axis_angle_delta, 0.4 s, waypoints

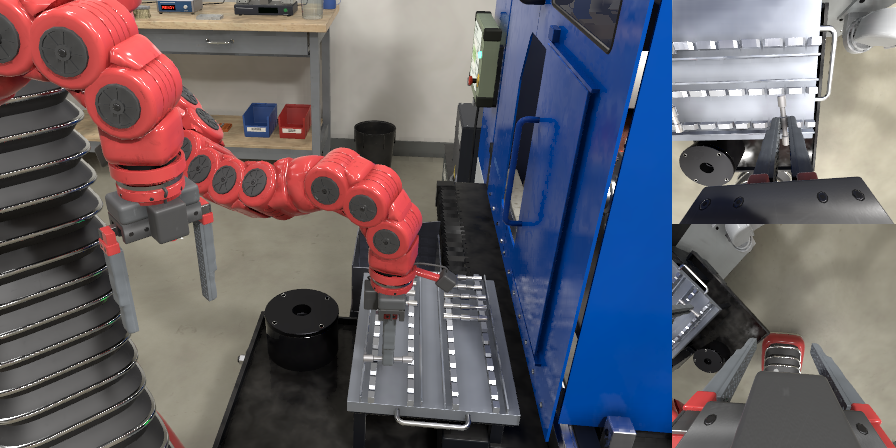R 593 37 461, 0 0 -100, 0 -100 0, 80. L 582 381 196, -1 1 -100, 75 -66 -1, 11. Camera 1121 -153 856, -68 54 -49, 62 78 0

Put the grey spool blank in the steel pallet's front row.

right position: 0.0 0.0 0.0
left position: 0.7 0.6 -0.2; rotation: -0.11 -0.15 -0.98 3.9; gripper: 0.8
